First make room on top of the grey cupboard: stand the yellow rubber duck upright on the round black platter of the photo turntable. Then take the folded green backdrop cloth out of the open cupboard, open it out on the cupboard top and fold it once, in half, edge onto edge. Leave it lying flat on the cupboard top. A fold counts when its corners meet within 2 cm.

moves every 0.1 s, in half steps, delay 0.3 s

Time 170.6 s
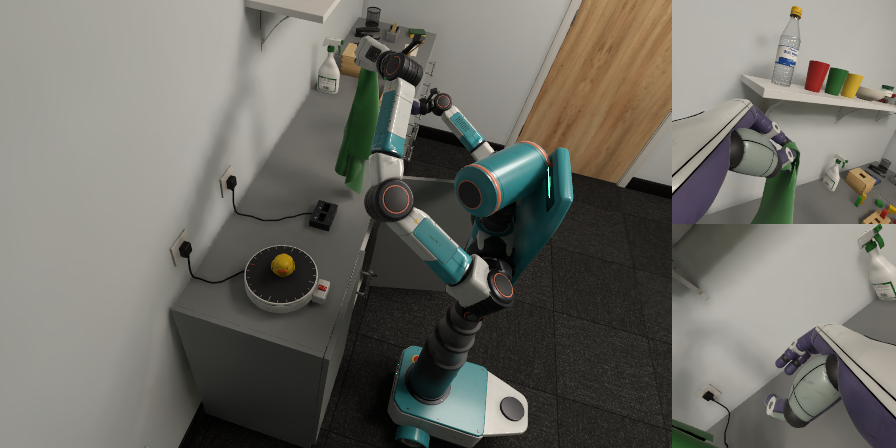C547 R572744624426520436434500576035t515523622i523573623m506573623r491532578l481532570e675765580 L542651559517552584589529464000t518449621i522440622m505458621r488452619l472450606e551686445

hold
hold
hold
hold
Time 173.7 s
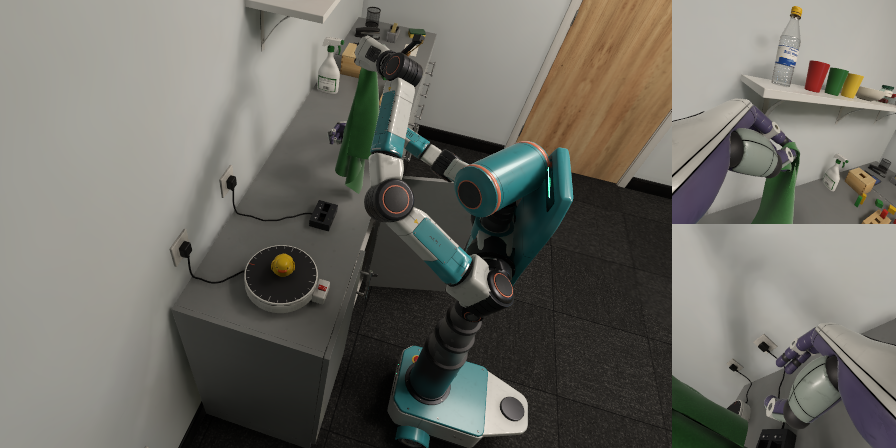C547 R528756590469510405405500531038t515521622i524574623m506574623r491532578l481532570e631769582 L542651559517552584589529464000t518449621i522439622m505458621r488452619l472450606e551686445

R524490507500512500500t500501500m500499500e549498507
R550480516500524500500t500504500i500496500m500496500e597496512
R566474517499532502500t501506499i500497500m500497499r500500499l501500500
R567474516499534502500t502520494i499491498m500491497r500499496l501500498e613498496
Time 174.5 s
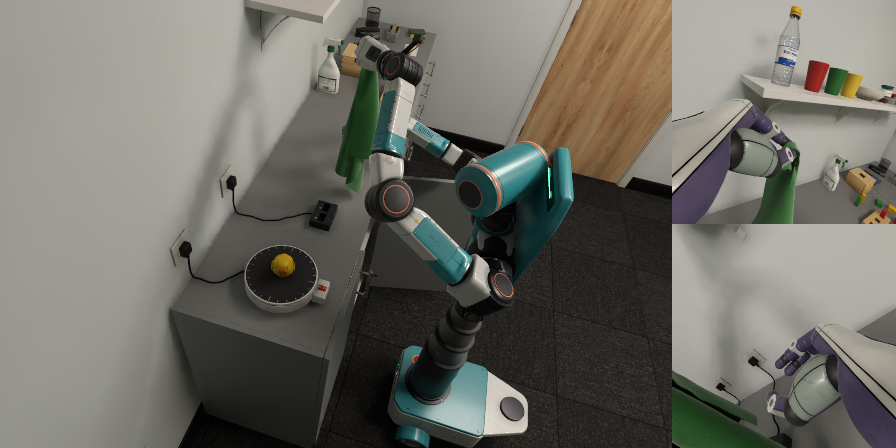C547 R540751594449510415414500552024t516530620i523569623m506569622r491531577l482532569e654768584 L542651559517552584589529464000t518449621i522439622m505458621r488452619l472450606e551686445

R497498459499518502500m500503501
R490498461499512502500
R486498468
R482498473
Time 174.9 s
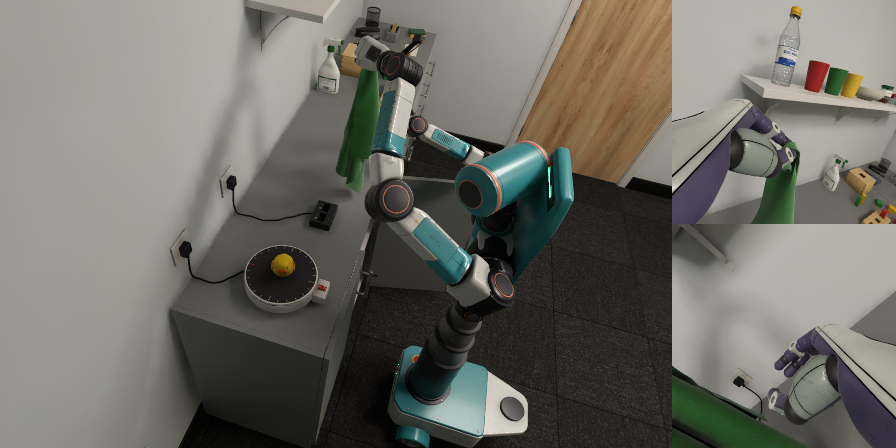C547 R547748592429511430430500571027t515528622i524569623m506569623r491531578l482532570e672766581 L542651559517552584589529464000t518449621i522439622m505458621r488452619l472450606e551686445

R482500477
R481502479500500500500
R481500482
R480498486e485440521
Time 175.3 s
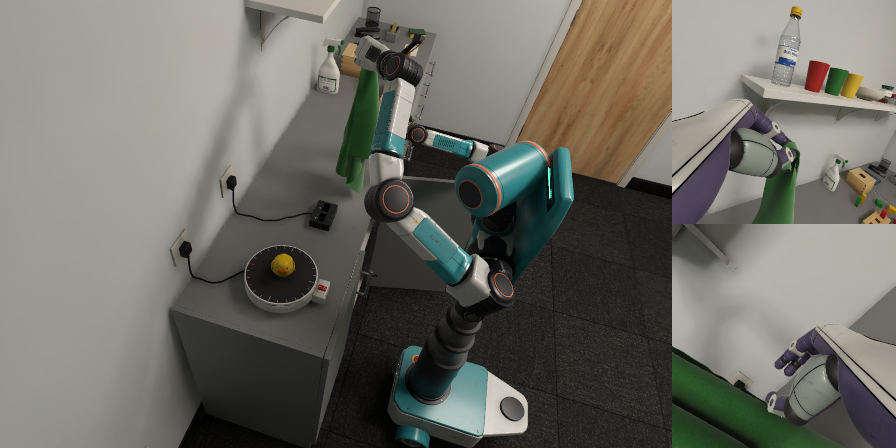C547 R544748585425510434434500575030t515525622i524570623m506570623r491531578l481533570e675758583 L542651559517552584589529464000t518449621i522439622m505458621r488452619l472450606e551686445

R480498491e479428522
R477500491e475426519
R477498491e473432518
R477500491e468450514
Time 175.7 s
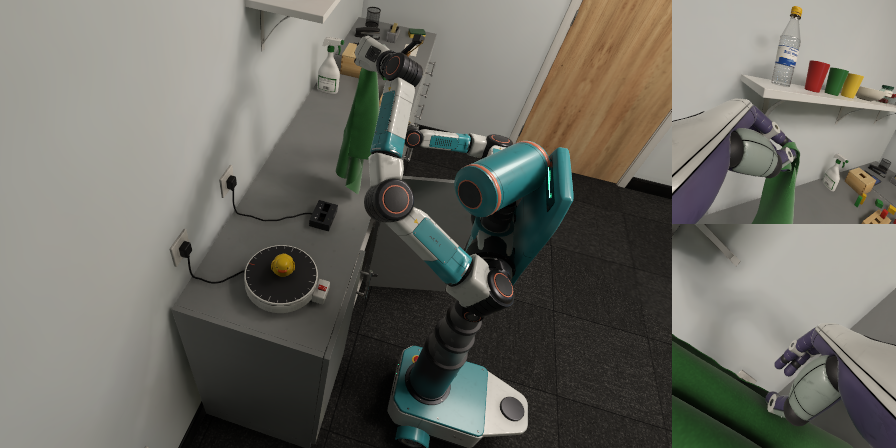C547 R539748581425510434434500575030t515525622i524570623m506570623r491531578l481533570e672748587 L542651559517552584589529464000t518449621i522439622m505458621r488452619l472450606e551686445

R486502492
R495500497
hold
hold
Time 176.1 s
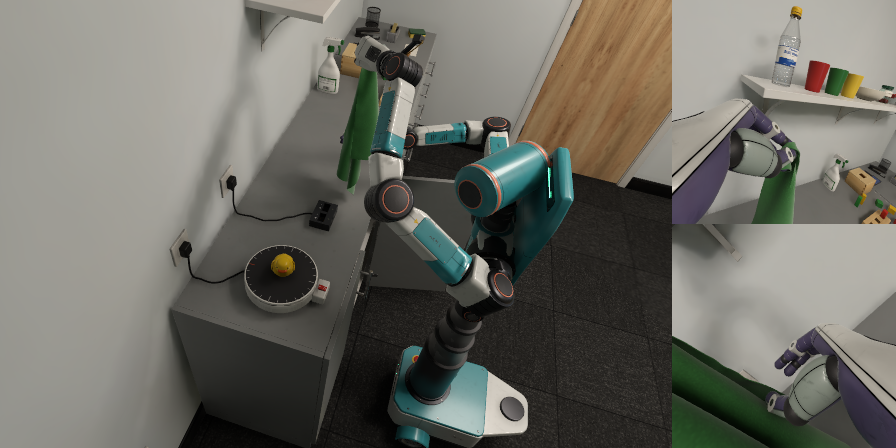C547 R534748578425510434434500575030t515525622i524570623m506570623r491531578l481533570e666734591 L542651559517552584589529464000t518449621i522439622m505458621r488452619l472450606e551686445

hold
R502498501
hold
hold
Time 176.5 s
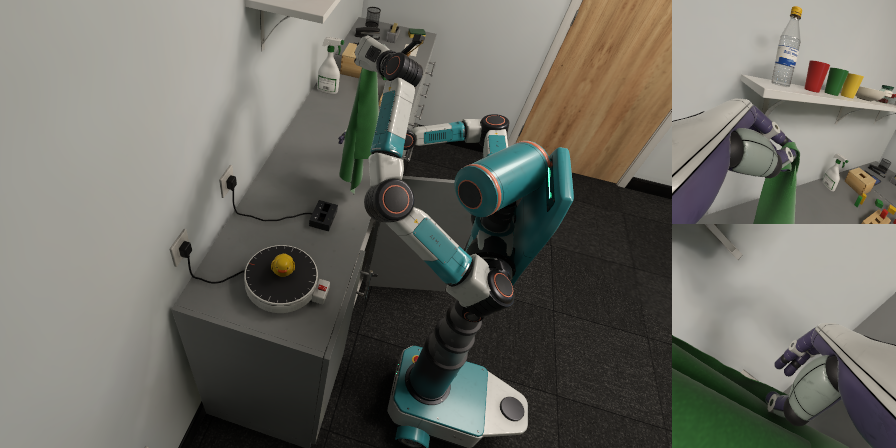C547 R533748578425510434434500575030t515525622i524570623m506570623r491531578l481533570e665733591 L542651559517552584589529464000t518449621i522439622m505458621r488452619l472450606e551686445

hold
hold
hold
hold
